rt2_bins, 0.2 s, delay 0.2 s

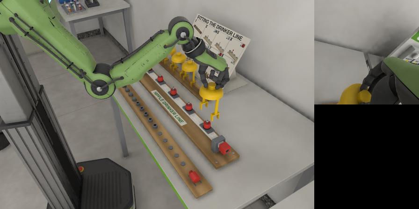R 614 -235 298, -1 0 -100, 97 -26 -1, 20, tips 14 28 124, 24 63 125, 6 64 125, -10 43 55. Base. Camera 359 -896 786, 8 77 -63, 99 -15 -7

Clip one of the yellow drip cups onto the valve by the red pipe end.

0 129 135 110 130 128 133 241 128 128 128 128 128 128 128 128 128 128 128 128 128 128 128
